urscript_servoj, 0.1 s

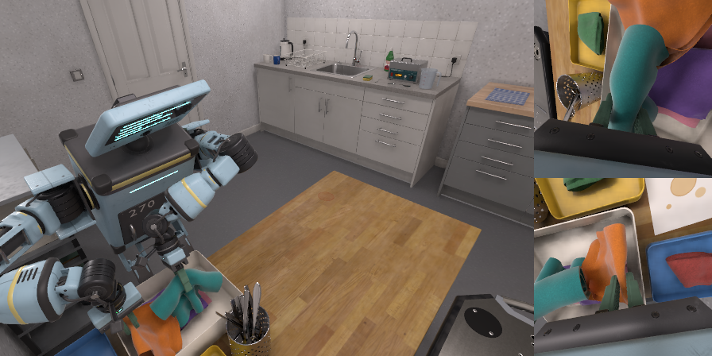R joints 119 63 -99 126 89 -80 63, 405 -260 911, 0 7 -100, 0 -100 -7, 13. L joints 135 -6 -111 109 73 -72 25, 412 -92 924, 47 -4 -88, -88 8 -47, 32. Torso joints 415. Base. Camera 996 -296 1651, -60 59 -54, 72 70 -4
servoj([2.0772, 1.0915, -1.7318, 2.1955, 1.5613, -1.4045, 1.0991]) # right
rq_move(225) # right
servoj([2.3481, -0.1087, -1.9354, 1.8987, 1.2796, -1.2652, 0.4318]) # left
rq_move(180) # left
set_torso([0.415])
set_base([0.000, 0.000, 0.0000])

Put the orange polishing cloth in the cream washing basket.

servoj([2.0638, 1.0890, -1.7366, 2.1895, 1.5470, -1.3944, 1.0976]) # right
rq_move(232) # right
servoj([2.3289, -0.1151, -1.9524, 1.8948, 1.2558, -1.2583, 0.4444]) # left
rq_move(182) # left
